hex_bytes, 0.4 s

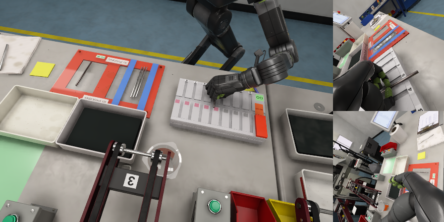R -39 150 710, 25 19 -95, -90 40 -15, 96, tips 15 -12 123, 21 106 124, 4 106 125, -13 107 122, -28 104 102. L 215 595 467, -12 99 2, 98 12 -18, 0, tips 18 -37 105, 19 -53 107, 7 -44 70, -10 -40 62, -21 -39 56. Camera 641, 5 83 55, 100 -5 0

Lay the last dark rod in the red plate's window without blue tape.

7FF7FE8068008008000008008008008008008008008008008008008008008008007FB7DF6F3800800800FFF8017F38008018167FD8017FF7D28017F57D38027E97DB
